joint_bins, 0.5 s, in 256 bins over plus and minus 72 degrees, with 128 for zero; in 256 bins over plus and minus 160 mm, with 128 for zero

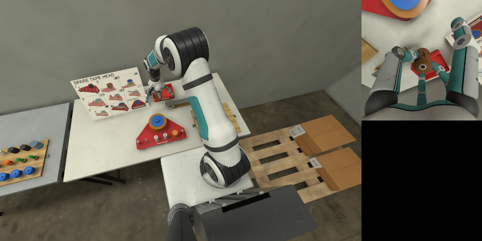R joints -15 42 91 0 47 14, 626 158 1047, -1 0 -100, 100 3 -1, 33, tips 0 -23 145, 89 -29 145, 16 21 146, -14 20 146, -92 -30 144. Torso joints 848. Base. Head -15 61. Camera 7 171 1776, 47 -13 -87, -26 -97 0

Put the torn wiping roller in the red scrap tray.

140 152 85 128 147 115 30 128 128 128 128 128 128 128 128 128 128 128 128 128 128 128 128 128 128 128 128 128
